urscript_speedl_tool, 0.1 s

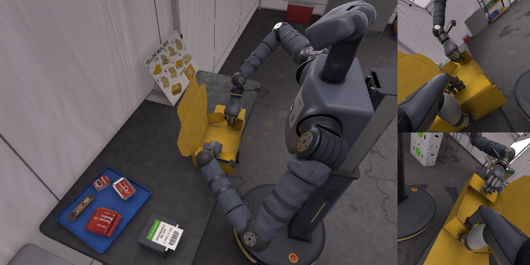R 164 950 943, 2 100 -2, -32 -1 -95, 0, tips 16 37 124, 21 52 126, 5 50 125, -12 47 121, -27 49 109. L 55 932 699, 4 98 20, -27 20 -94, 64, tips 15 -9 125, 21 -87 125, 4 -89 125, -12 -86 121, -27 -88 109. Base. Camera 1759, -2 73 68, 100 3 0

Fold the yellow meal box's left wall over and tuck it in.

speedl(in_tool([0.000, 0.000, 0.000, 0.00, 0.00, 0.00]), a=5) # right
rq_move(250) # right
set_thumb([-0.001, -0.019, 0.003]) # right
set_index([0.002, 0.015, 0.002]) # right
set_middle([0.000, 0.024, 0.004]) # right
set_ring([0.001, 0.024, 0.001]) # right
set_little([0.000, 0.021, 0.000]) # right
speedl(in_tool([0.000, 0.000, 0.000, 0.00, 0.00, 0.00]), a=5) # left
rq_move(127) # left
set_thumb([0.000, 0.000, 0.000]) # left
set_index([0.000, 0.000, 0.000]) # left
set_middle([-0.001, 0.014, 0.002]) # left
set_ring([0.000, 0.000, 0.000]) # left
set_little([0.000, 0.000, 0.000]) # left
set_base([0.000, 0.000, 0.00])
